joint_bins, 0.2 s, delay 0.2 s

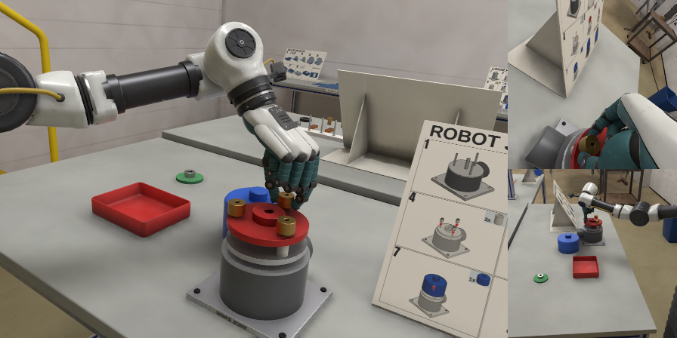R joints 67 29 35 -20 -84 62, 566 -621 149, 0 1 -100, 4 -100 -1, 9, tips 15 30 124, 15 63 125, 6 43 68, -9 40 60, -21 40 55. Torso joints 335. Base. Camera 79 -900 387, 77 54 -33, 60 -80 8

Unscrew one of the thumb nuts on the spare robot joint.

110 142 158 172 137 73 0 128 128 128 128 128 128 128 128 127 127 129 127 128 129 127 128 128 128 128
